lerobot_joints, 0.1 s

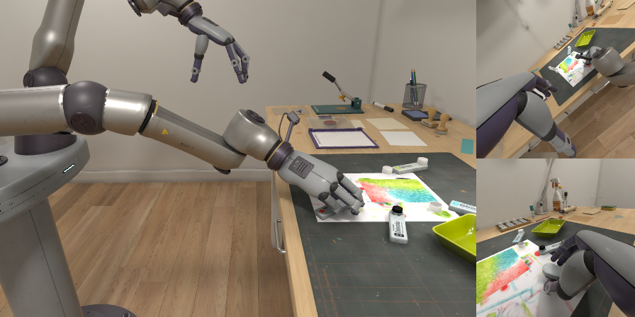R joints -15 87 43 -103 37 155, 852 -17 786, 59 32 -75, 59 -80 12, 43, tips 16 21 137, 25 81 138, 5 82 138, -11 31 88. L joints -16 17 115 -63 29 62, 544 189 1002, 0 0 -100, -100 0 0, 106, tips 17 12 136, 28 -115 137, 6 -116 138, -18 -116 134. Camera 752 -622 1130, -18 90 -39, 98 18 -3
{"right_j1.pos": -14.8, "right_j2.pos": 87.2, "right_j3.pos": 43.4, "right_j4.pos": -103.0, "right_j5.pos": 37.3, "right_j6.pos": 154.6, "right_grip.pos": 41, "right_thumb_x.pos": 16.2, "right_thumb_y.pos": 21.5, "right_thumb_z.pos": 136.6, "right_index_x.pos": 25.2, "right_index_y.pos": 81.0, "right_index_z.pos": 137.9, "right_middle_x.pos": 5.5, "right_middle_y.pos": 81.8, "right_middle_z.pos": 138.0, "right_ring_x.pos": -10.9, "right_ring_y.pos": 30.9, "right_ring_z.pos": 87.8, "left_j1.pos": -16.1, "left_j2.pos": 17.3, "left_j3.pos": 115.2, "left_j4.pos": -63.4, "left_j5.pos": 28.6, "left_j6.pos": 61.8, "left_grip.pos": 100, "left_thumb_x.pos": 16.5, "left_thumb_y.pos": 12.1, "left_thumb_z.pos": 135.8, "left_index_x.pos": 28.4, "left_index_y.pos": -114.9, "left_index_z.pos": 137.3, "left_middle_x.pos": 5.5, "left_middle_y.pos": -115.6, "left_middle_z.pos": 137.8, "left_ring_x.pos": -17.6, "left_ring_y.pos": -116.1, "left_ring_z.pos": 133.8}

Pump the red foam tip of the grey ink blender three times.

{"right_j1.pos": -14.7, "right_j2.pos": 87.4, "right_j3.pos": 42.8, "right_j4.pos": -102.8, "right_j5.pos": 37.1, "right_j6.pos": 154.2, "right_grip.pos": 32, "right_thumb_x.pos": 16.2, "right_thumb_y.pos": 25.7, "right_thumb_z.pos": 136.6, "right_index_x.pos": 25.2, "right_index_y.pos": 76.7, "right_index_z.pos": 137.8, "right_middle_x.pos": 5.5, "right_middle_y.pos": 75.8, "right_middle_z.pos": 138.0, "right_ring_x.pos": -10.9, "right_ring_y.pos": 30.4, "right_ring_z.pos": 87.3, "left_j1.pos": -16.1, "left_j2.pos": 17.3, "left_j3.pos": 115.2, "left_j4.pos": -63.4, "left_j5.pos": 28.6, "left_j6.pos": 61.8, "left_grip.pos": 100, "left_thumb_x.pos": 16.5, "left_thumb_y.pos": 12.1, "left_thumb_z.pos": 135.8, "left_index_x.pos": 28.4, "left_index_y.pos": -114.9, "left_index_z.pos": 137.3, "left_middle_x.pos": 5.5, "left_middle_y.pos": -115.6, "left_middle_z.pos": 137.8, "left_ring_x.pos": -17.6, "left_ring_y.pos": -116.1, "left_ring_z.pos": 133.8}
